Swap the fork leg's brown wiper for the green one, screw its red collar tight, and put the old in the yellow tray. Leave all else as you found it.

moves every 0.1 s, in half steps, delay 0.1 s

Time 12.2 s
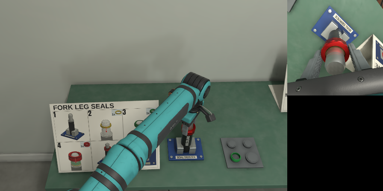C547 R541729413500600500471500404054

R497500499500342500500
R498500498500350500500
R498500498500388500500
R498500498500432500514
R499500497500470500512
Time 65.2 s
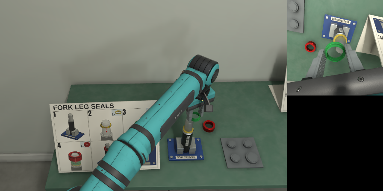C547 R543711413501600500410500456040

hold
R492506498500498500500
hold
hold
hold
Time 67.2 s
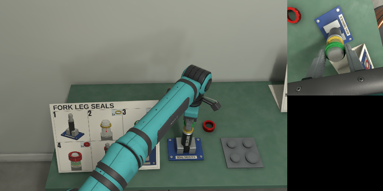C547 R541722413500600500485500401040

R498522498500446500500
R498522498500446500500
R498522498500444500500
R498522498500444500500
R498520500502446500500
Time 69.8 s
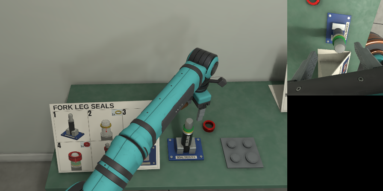C547 R546706419500600500532500405078

R571574566500528500500
R572606567500528500500
R570622566501528498500
R564628561502528498500
R561628558502526498500
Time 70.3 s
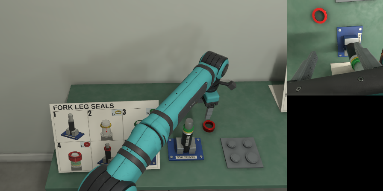C547 R560725432500600499514499401078

R557626554502526500500
R553622552500524500500
R545604545500520500500
R537582535500516498500
R522550522
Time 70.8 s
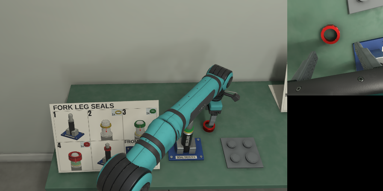C547 R570747442499600499499499400078

hold
hold
hold
hold
R502516498502500500494
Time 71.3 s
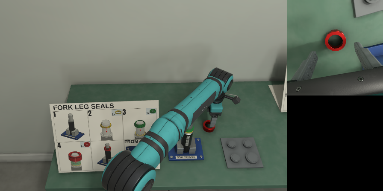C547 R571751443500600500497500400078

R502536498
R502562498
R500576496
R500572496
R500558496
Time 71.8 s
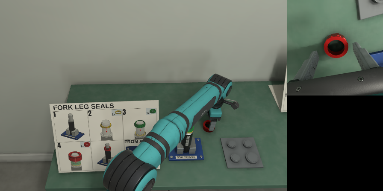C547 R572762443500600500497500400072

R498536496
hold
R498506498
hold
hold
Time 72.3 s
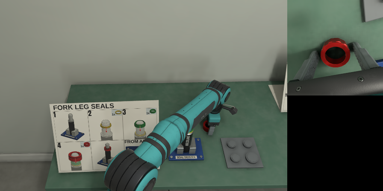C547 R572767443500600500497500400072

R500496498500500500460
R498496498500500500460
R498496498500500500460
R498496498500500500490
R498496498500500500490
R500496498500500500490
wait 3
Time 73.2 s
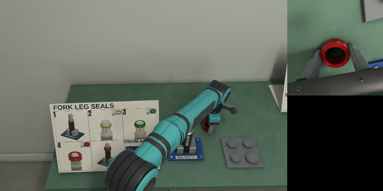C547 R572767443500600500497500400055

hold
R498476496
R496454494
R485420484
R475394475500498500500
R463376463500496500500
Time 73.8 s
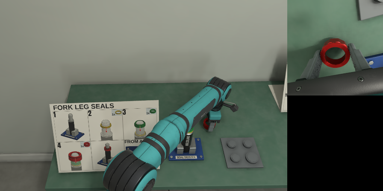C547 R571758441500600500497500400055

R455368455
R449368451500494500500
R447366447500494500500
R445364447500494500500
R446364446500494500500
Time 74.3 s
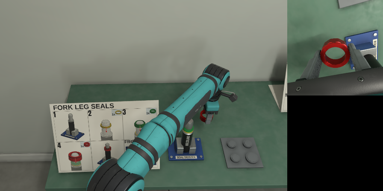C547 R562733433500600500500500400055

R442366444500494500500
R439372441500494500500
R435388439498494500500
R434408438
R436446440500496500500
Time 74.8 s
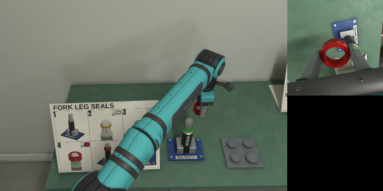C547 R550710422500600500504500400055

R440482443500496500500
R448518452
R460542462
R473558474500498502500
R487564485
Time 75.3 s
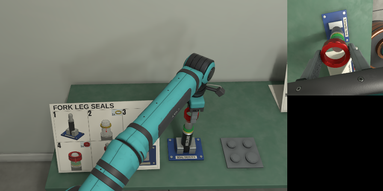C547 R541714413500600500506500400055

R494562494
R498556498500500500500
R498538498
hold
hold
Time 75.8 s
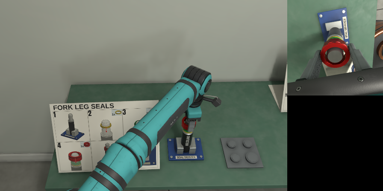C547 R541723413500600500506500400055

hold
hold
R502500498500488500500
R504502500500474500500
R504508500500464500500
R502514500500460500500
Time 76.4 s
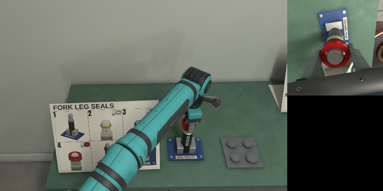C547 R541723413500600500514500401055

R498518498500458500500
R498518498500458500500
R496518499500458500500
R498518499500460500500
R496518498500472500500
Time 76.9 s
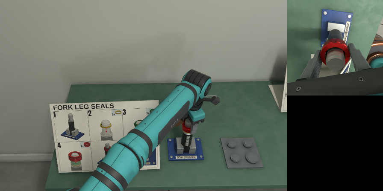C547 R541727413500600500540500408055

R496518498
hold
hold
R497504498500498500500
hold
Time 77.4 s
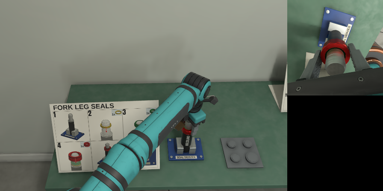C547 R541729413500600500549500413054

hold
hold
R498504499500546500500
R498504499500594500500
R498504499500634500500
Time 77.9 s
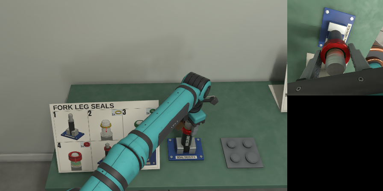C547 R541729413500600500534500406054

R498502499500650500500
R498502500500656500500
R498502502500658500500
R499502502500658500500
R499502503500660500500
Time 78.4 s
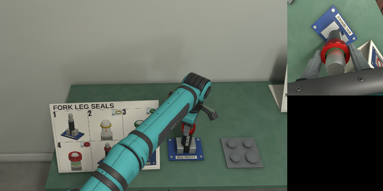C547 R541729413500600500439500421054

R500502503500660500500
R499502504500660500500
R500502504500658500500
R501502504501658498500
R502502504500660498500
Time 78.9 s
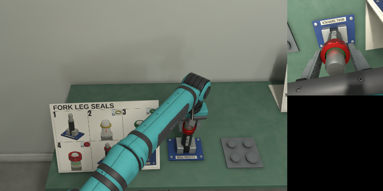C547 R541729413500600499401500513054

R502502504500660498500
R503502503501660497500
R505502504501658497500
R504502504500658497500
R503502502501660498500
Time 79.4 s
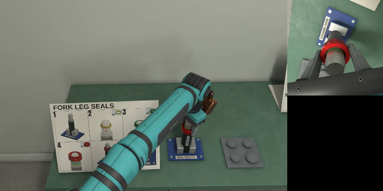C547 R541729413499600499461500592054

R504502502501660498500
R504502503500660498500
R504502502500658498500
R504502501500658498500
R504502500499660498500
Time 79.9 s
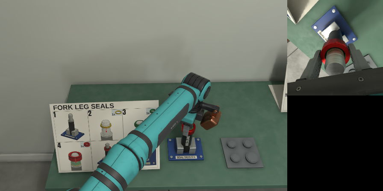C547 R541730413499600500560500580054

R504502499499660498500
R506500500498660499500
R505500498498652499500
R504500499498612499500
R504500498498566500514
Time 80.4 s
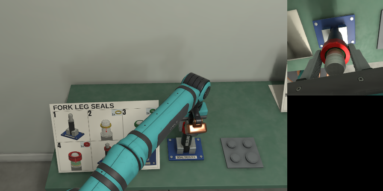C547 R541730414500600501600500493054

R502500498498530500512
R500500498
hold
R497496496500498500500
R497494496500484500500
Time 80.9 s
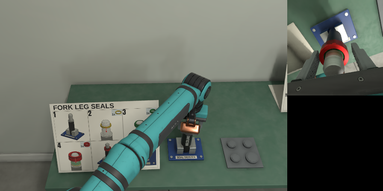C547 R542730414500600500598500480066

R495492497502464500500
R495492495502428500500
R495494497502392500500
R496496496500366500500
R496498498500354500500
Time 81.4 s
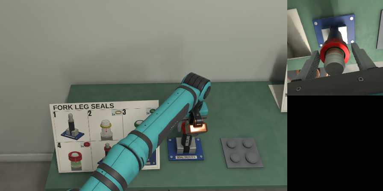C547 R541729413499600500596500528066

R497498497501350498500
R498498499501348498500
R498496499501348498500
R499496498500346500500
R498496496500346500500
